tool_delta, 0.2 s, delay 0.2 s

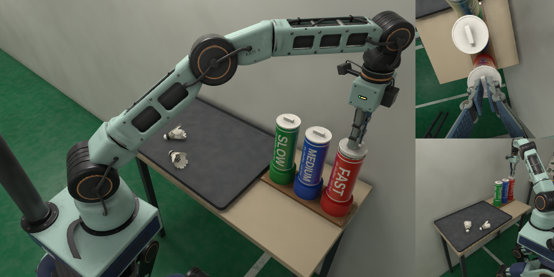R 341 563 613, 0 100 0, 69 0 73, 9. Camera 845, -4 66 75, 100 6 0

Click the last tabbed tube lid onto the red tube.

R500498500500500500498
